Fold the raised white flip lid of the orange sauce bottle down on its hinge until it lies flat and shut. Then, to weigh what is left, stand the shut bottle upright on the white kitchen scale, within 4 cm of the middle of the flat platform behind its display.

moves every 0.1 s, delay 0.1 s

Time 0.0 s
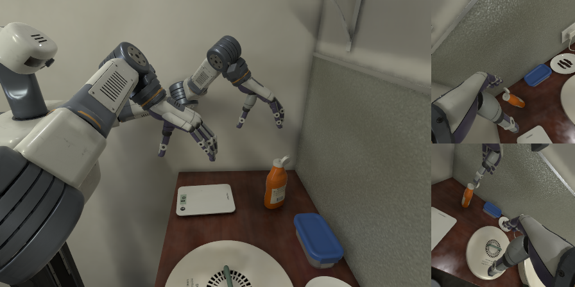C527 R483570373500600500600500500096t515488623i521606624m504606625r487607622l472604602e452541292 L532570414501600500400501500096t515512623i521394624m504394625r487393622l472396602e471566475

hold
B500497500
B500488500
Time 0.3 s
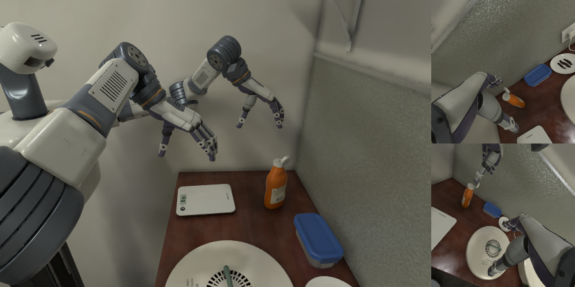C527 R483570373500600500600500500096t515488623i521606624m504606625r487607622l472604602e452541292 L532570414501600500400501500096t515512623i521394624m504394625r487393622l472396602e471566475

B500476500
B500464499
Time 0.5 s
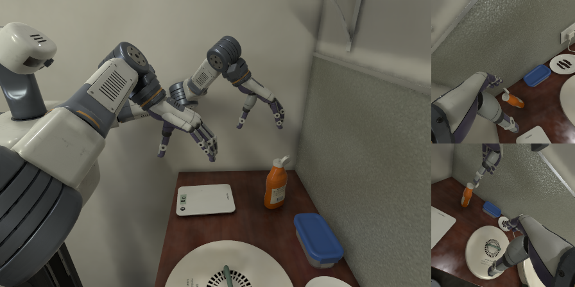C527 R483570371500600500600500500096t515488623i521606624m504606625r487607622l472604602e452541290 L532571412501600499400501500096t515512623i521394624m504394625r487393622l472396602e471566473

B501454499
B501446499
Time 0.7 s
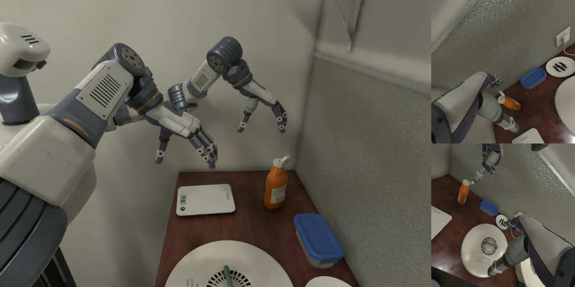C527 R483570362500600500600500500096t515488623i521606624m504606625r487607622l472604602e452541283 L532571403501600499400501500096t515512623i521394624m504394625r487393622l472396602e471566466

B500441499
B500436499
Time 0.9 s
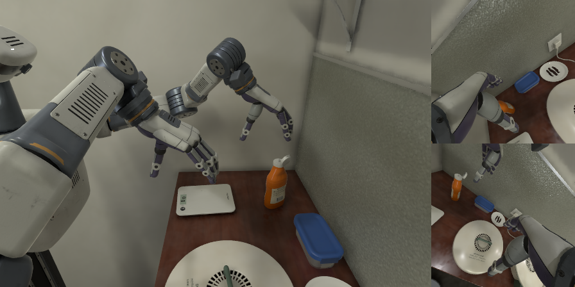C527 R483571349500600500600500500096t515488623i521606624m504606625r487607622l472604602e452541272 L533571390500600500400500500096t515512623i521394624m504394625r487393622l472396602e471566454

B501434499
B501434499
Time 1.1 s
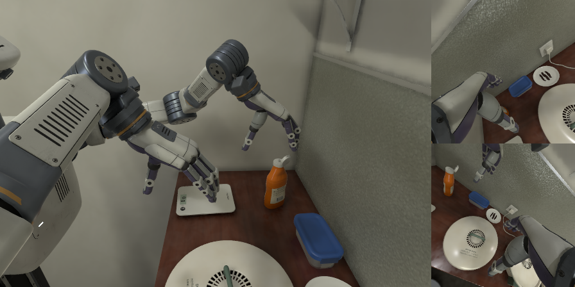C527 R483570335500600500600500499096t515488623i521606624m504606625r487607622l472604602e452541258 L533570376501600500400501500096t515512623i521394624m504394625r487393622l472396602e471566440

B501437499
B501443499
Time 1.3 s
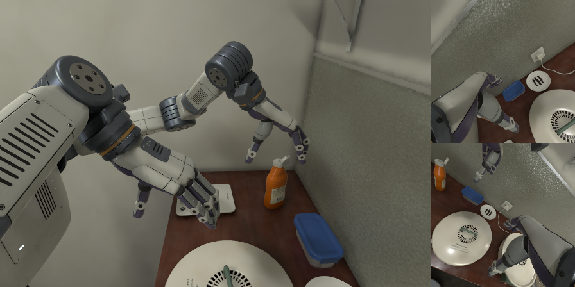C527 R483570316500600500600500499096t515488623i521606624m504606625r487607622l472604602e452541236 L533570357501600500400501501096t515512623i521394624m504394625r487393622l472396602e472566419

B500451499
B500459499
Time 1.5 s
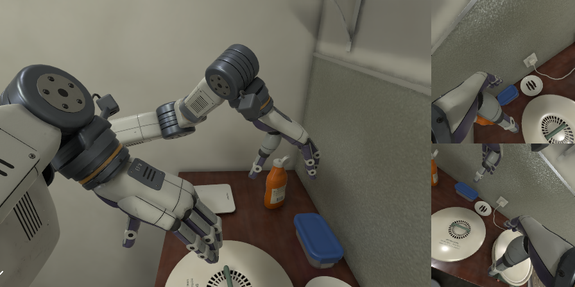C527 R484571307500600501600500499096t515488623i521606624m504606625r487607622l472604602e452541230 L533571348500600500400500501096t515512623i521394624m504394625r487393622l472396602e472566413

B501470500
B501481500
